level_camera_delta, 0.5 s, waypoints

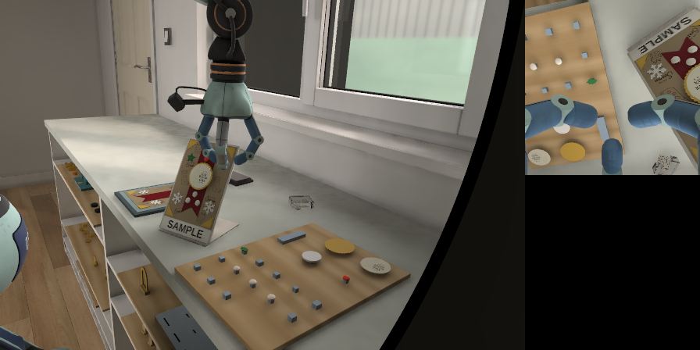R -57 197 656, 0 100 0, 8 0 100, 29, tips 0 -23 133, 20 11 133, -19 11 133. Base. Camera 373, 1 31 95, 100 -4 0

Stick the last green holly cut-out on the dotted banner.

R537592477500485500499t500500500i500500500m500500500 B500500500
